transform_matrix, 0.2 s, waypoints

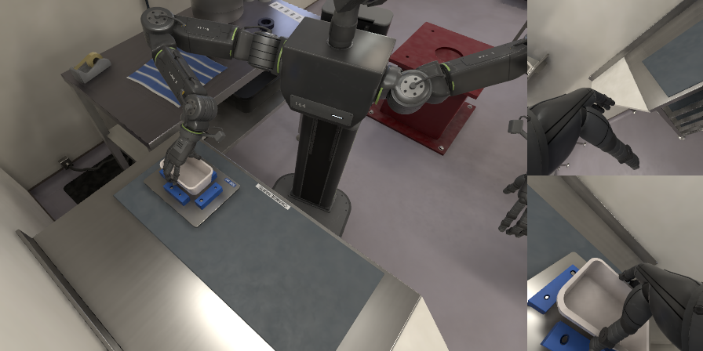R 437 -288 93, 0 -3 -100, 96 -28 1, 81, tips 12 -17 99, 18 88 104, 4 90 103, -10 87 102, -23 85 87. L 324 465 274, 0 0 -100, -100 0 0, 81, tips 13 10 103, 18 -89 104, 3 -90 105, -11 -90 102, -24 -88 86. Base. Camera 826 150 844, -52 -25 -82, -43 90 0
right matrix: 0.278 0.960 0.002 0.437 0.960 -0.278 -0.030 -0.288 -0.028 0.010 -1.000 0.093; gripper: 0.081; thumb: 0.012 -0.017 0.099; index: 0.018 0.088 0.104; middle: 0.004 0.090 0.103; ring: -0.010 0.087 0.102; little: -0.023 0.085 0.087
left matrix: 0.001 -1.000 -0.001 0.324 -1.000 -0.001 -0.001 0.465 0.001 0.001 -1.000 0.274; gripper: 0.081; thumb: 0.013 0.010 0.103; index: 0.018 -0.089 0.104; middle: 0.003 -0.090 0.105; ring: -0.011 -0.090 0.102; little: -0.024 -0.088 0.086
base: 0.000 0.000 0.000

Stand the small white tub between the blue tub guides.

right matrix: 0.294 0.956 0.004 0.437 0.955 -0.294 -0.030 -0.289 -0.028 0.013 -1.000 0.092; gripper: 0.079; thumb: 0.013 -0.011 0.101; index: 0.017 0.079 0.107; middle: 0.003 0.090 0.104; ring: -0.010 0.086 0.102
left matrix: 0.001 -1.000 -0.001 0.324 -1.000 -0.001 0.000 0.465 0.000 0.001 -1.000 0.274
base: 0.000 0.000 0.001
